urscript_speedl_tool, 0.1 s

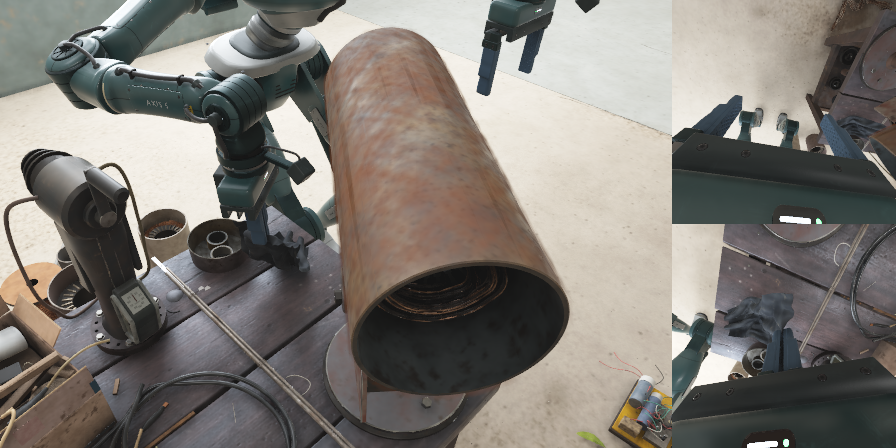R -104 511 565, 7 100 -1, -20 0 -98, 2. L 277 354 775, 0 100 0, -73 0 -69, 110. Camera 668, 1 66 76, 100 -2 0

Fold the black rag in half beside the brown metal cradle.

speedl(in_tool([-0.004, 0.042, 0.039, -0.01, -0.09, 0.00]), a=5) # right
rq_move(254) # right
speedl(in_tool([0.000, 0.000, 0.000, 0.00, 0.00, 0.00]), a=5) # left
rq_move(0) # left
